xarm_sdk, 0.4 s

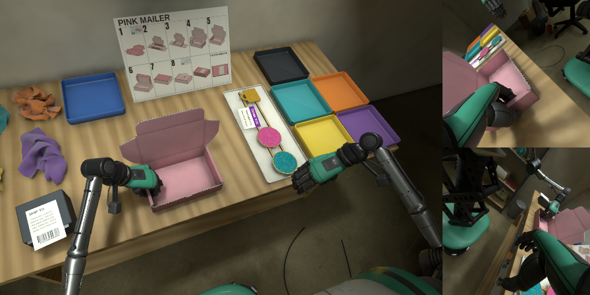R 371 -375 908, 0 1 -100, 0 100 1, 72, tips 15 3 125, 21 90 125, 4 91 126, -12 91 122, -28 93 108. L 529 112 829, 0 7 -100, 0 100 7, 4, tips 15 -46 123, 21 -65 125, 4 -65 123, -13 -64 121, -27 -65 109. Base. Camera 182 103 1654, 45 -29 -84, -35 -93 13
right.set_servo_cartesian([371.0, -374.9, 908.4, 179.5, 0.2, 179.7])
right.set_gripper_position(640)
right.move_thumb(14.9, 3.3, 124.7)
right.move_index(21.2, 90.4, 125.1)
right.move_middle(3.8, 90.7, 125.7)
right.move_ring(-12.1, 91.1, 121.5)
right.move_little(-27.8, 92.7, 107.8)
left.set_servo_cartesian([528.7, 111.6, 829.2, 176.0, -0.1, 180.0])
left.set_gripper_position(33)
left.move_thumb(15.1, -46.4, 123.2)
left.move_index(21.1, -65.2, 124.8)
left.move_middle(3.6, -65.1, 122.9)
left.move_ring(-12.7, -64.2, 120.6)
left.move_little(-27.1, -64.7, 109.0)
base.move(0.0, 0.0, 0.0)

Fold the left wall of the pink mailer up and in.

right.set_servo_cartesian([370.9, -374.6, 908.3, 179.8, 0.0, 179.8])
right.set_gripper_position(642)
right.move_thumb(15.0, 3.7, 124.7)
right.move_index(21.3, 90.6, 125.1)
right.move_middle(3.8, 91.0, 125.6)
right.move_ring(-12.0, 91.2, 121.5)
right.move_little(-27.6, 92.3, 108.0)
left.set_servo_cartesian([529.0, 111.8, 828.9, 176.0, 0.1, 180.1])
left.set_gripper_position(29)
left.move_thumb(15.2, -45.2, 123.3)
left.move_index(21.2, -66.2, 124.8)
left.move_middle(3.5, -66.2, 122.9)
left.move_ring(-12.6, -65.2, 120.6)
left.move_little(-27.1, -64.9, 108.9)
base.move(-0.1, 0.0, 0.0)
